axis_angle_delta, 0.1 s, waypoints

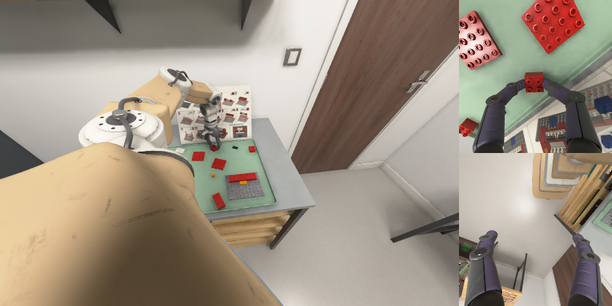R 283 -200 420, 0 0 -100, 0 100 0, 126, tips 0 -74 146, 0 74 147. L 314 640 27, 0 0 -100, -35 94 0, 22, tips 0 18 147, 0 -21 147. Base. Head 58 46. Camera 60 71 613, 37 59 -72, 84 -54 0

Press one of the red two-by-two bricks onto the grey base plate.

right position: 0.0 -0.1 0.0; rotation: 0.69 -0.72 0.03 0.1
left position: -0.1 0.0 1.3; rotation: 0.72 -0.12 0.68 0.6; gripper: 0.8; thumb: 0.0 -0.4 -0.2; index: 0.0 0.6 -0.2
base: 0.0 0.0 0.0
